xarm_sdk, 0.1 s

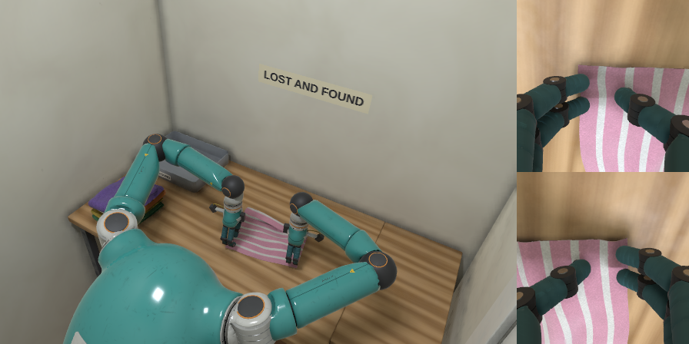R 473 -141 833, 0 0 -100, -95 -31 0, 22, tips 0 -19 145, 12 19 146, -12 20 146. L 412 69 833, 0 0 -100, 98 19 0, 22, tips 0 19 145, 12 -20 146, -12 -19 146. Base. Camera -332 -502 1885, 65 42 -63, 57 -82 4
right.set_servo_cartesian([473.0, -140.9, 833.3, -180.0, 0.1, -72.2])
right.set_gripper_position(148)
right.move_thumb(0.0, -19.5, 144.9)
right.move_index(11.5, 19.3, 146.2)
right.move_middle(-11.5, 19.7, 146.1)
left.set_servo_cartesian([412.4, 68.9, 833.5, 180.0, 0.1, 101.1])
left.set_gripper_position(145)
left.move_thumb(0.0, 19.1, 144.7)
left.move_index(11.5, -19.8, 145.9)
left.move_middle(-11.5, -19.3, 146.3)
base.move(0.0, 0.0, 0.0)

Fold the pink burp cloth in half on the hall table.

right.set_servo_cartesian([471.6, -141.0, 825.3, -180.0, 0.1, -71.7])
right.set_gripper_position(163)
right.move_thumb(0.0, -21.2, 144.9)
right.move_index(11.5, 20.3, 146.2)
right.move_middle(-11.5, 20.2, 147.1)
left.set_servo_cartesian([413.0, 69.7, 826.5, 180.0, 0.1, 101.1])
left.set_gripper_position(111)
left.move_thumb(0.0, 21.1, 145.8)
left.move_index(11.5, -19.8, 146.9)
left.move_middle(-11.5, -20.3, 147.3)
